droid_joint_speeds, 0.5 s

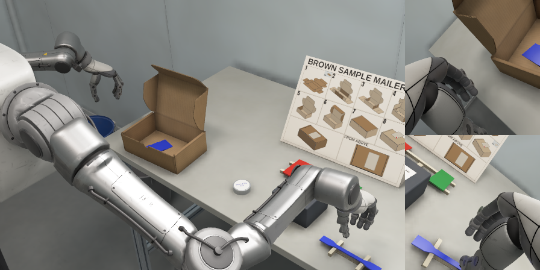R joints 6 60 -8 89 55 -52 8, 582 -615 906, 0 0 -100, 100 -2 0, 32, tips 15 27 134, 25 74 135, 6 75 135, -11 76 131. L joints 19 64 -34 119 47 -61 31, 566 348 949, -8 3 -100, -94 34 9, 54, tips 13 -16 134, 25 -86 135, 6 -86 135, -11 -86 131. Torso joints 832. Base. Camera -290 -1040 1846, 56 60 -57, 69 -72 -8

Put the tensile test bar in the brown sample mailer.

[0.04, -0.18, -0.11, -0.26, -0.10, 0.20, -0.11, 0.69, 0.000, 0.000, 0.000, 0.000, 0.000, 0.000, 0.000, 0.000, 0.000, 0.000, 0.000, 0.000, 0.00, 0.00, 0.00, 0.00, 0.00, 0.00, 0.00, 0.48, 0.000, 0.000, 0.000, 0.000, 0.000, 0.000, 0.000, 0.000, 0.000, 0.000, 0.000, 0.000, 0.000, 0.000, 0.000, 0.000]
